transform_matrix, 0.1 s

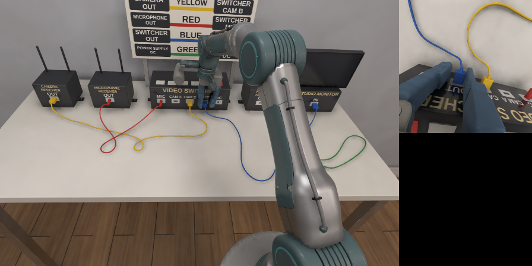R 581 397 49, 0 6 -100, -35 93 6, 30. Base. Camera -204 184 637, 71 19 -68, 31 -95 5
matrix: -0.936 -0.351 -0.002 0.581 -0.351 0.935 0.059 0.397 -0.019 0.055 -0.998 0.049; gripper: 0.030
base: 0.000 0.000 0.000

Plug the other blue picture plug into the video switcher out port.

matrix: -0.936 -0.352 -0.003 0.580 -0.351 0.934 0.058 0.399 -0.018 0.056 -0.998 0.050
